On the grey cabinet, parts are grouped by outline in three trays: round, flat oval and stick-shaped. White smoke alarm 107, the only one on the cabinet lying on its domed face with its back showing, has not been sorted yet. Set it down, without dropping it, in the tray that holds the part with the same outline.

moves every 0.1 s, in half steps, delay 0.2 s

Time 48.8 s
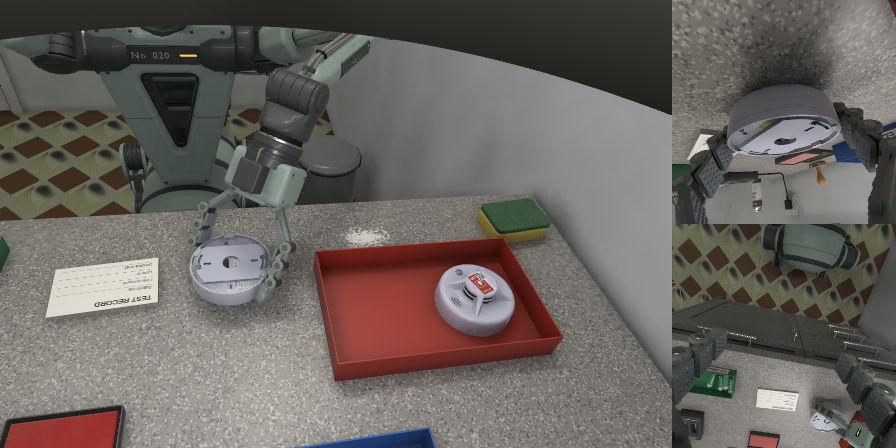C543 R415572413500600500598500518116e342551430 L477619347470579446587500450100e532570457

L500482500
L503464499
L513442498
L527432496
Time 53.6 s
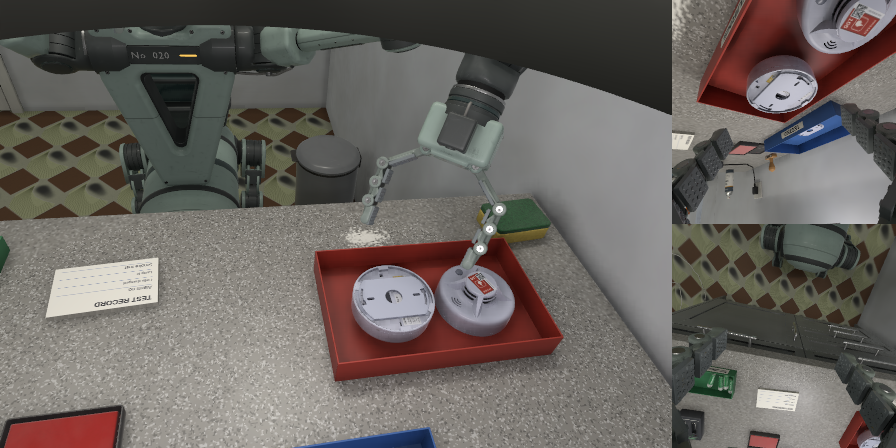C543 R415572413500600500598500518116e342551430 L535595347470578446587499450116e538575459

hold
hold
L498500499
hold
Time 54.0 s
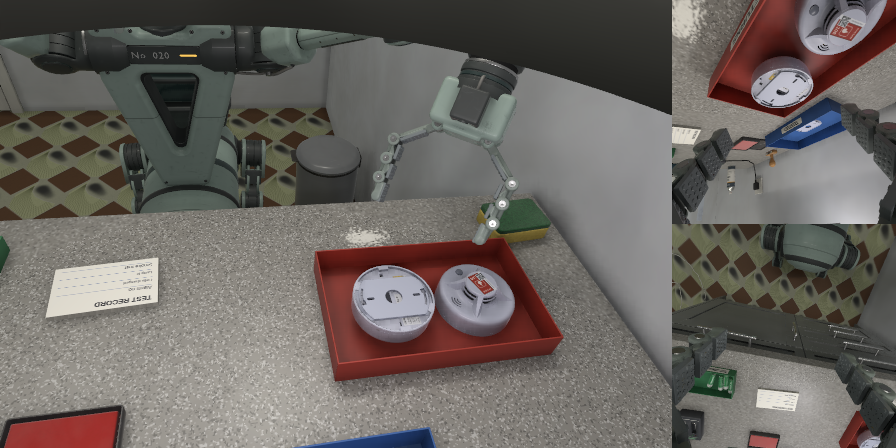C543 R415572413500600500598500518116e342551430 L536593350469579446587500450116e538574461

hold
hold
hold
hold
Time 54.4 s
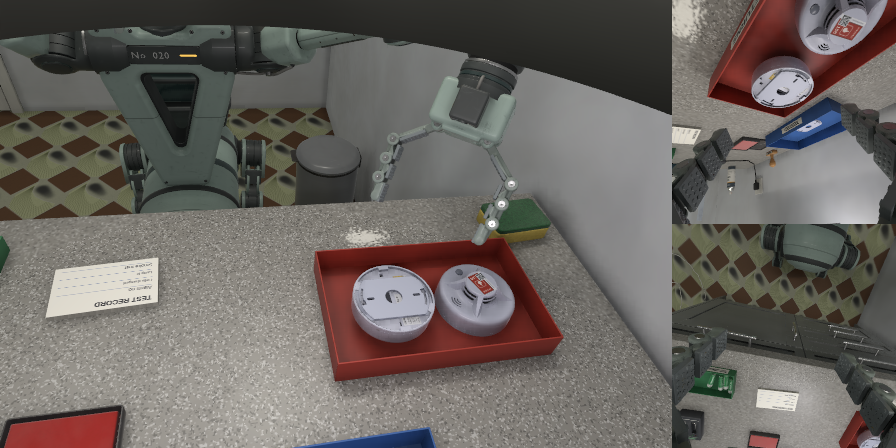C543 R415572413500600500598500518116e342551430 L536593350469579446587500450116e538574461

hold
hold
hold
hold
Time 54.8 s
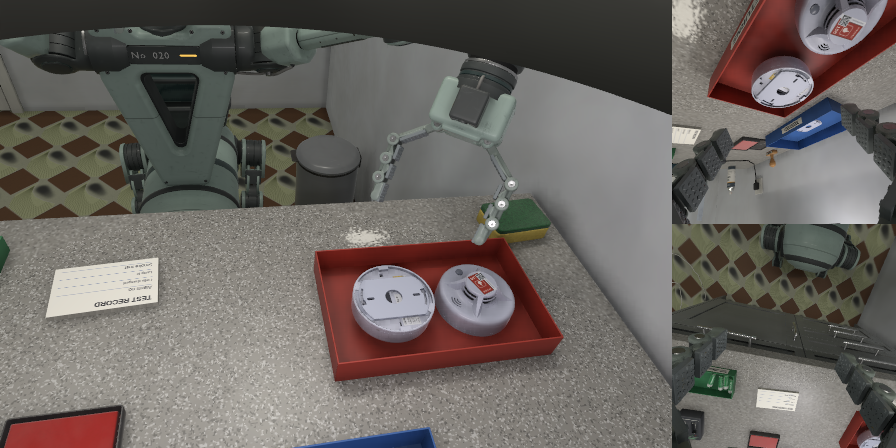C543 R415572413500600500598500518116e342551430 L536593350469579446587500450116e538574461

done
